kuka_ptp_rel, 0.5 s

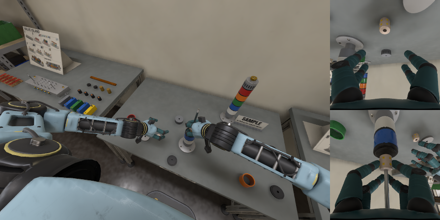R joints 60 32 -86 115 32 -59 -40, 461 43 199, 49 46 -74, -66 75 2, 19, tips 18 -16 130, 19 20 130, -19 5 131, -19 -5 131. L joints 37 72 -82 123 9 -35 -27, 435 206 105, 61 -29 -73, 43 90 0, 81, tips 18 48 131, 19 -48 131, -19 -48 131, -19 48 131. Torso joints 753. Base. Camera 123 33 707, 57 26 -78, 41 -91 0

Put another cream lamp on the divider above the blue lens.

R: PTP_REL {A1 -0.47, A2 0.01, A3 -0.25, A4 -0.40, A5 -0.57, A6 0.53, A7 0.01}
R: GRIP(4.3)
L: GRIP(80.0)
